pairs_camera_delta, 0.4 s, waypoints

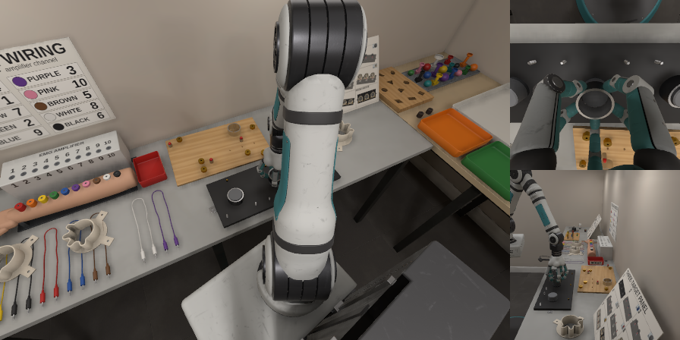R 78 16 920, 1 60 80, -88 -38 29, 52, tips 0 -34 146, 32 -11 146, 20 28 145, -20 27 145, -32 -11 146. Base. Head -37 54. Camera 816, 0 -59 -80

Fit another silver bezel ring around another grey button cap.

position x=+0 y=+15 z=+21 rotation rx=-0.1 ry=-0.3 rz=+0.4 grip=-15 thumb thumb_x=+0 thumb_y=+14 thumb_z=-6 index index_x=-20 index_y=+7 index_z=-9 middle middle_x=-10 middle_y=-18 middle_z=-8 ring ring_x=+12 ring_y=-16 ring_z=-8 little little_x=+21 little_y=+4 little_z=-9 | base forward=+0 left=+0 turn_left=+0.0 | head pan=+0.2 tilt=-0.1
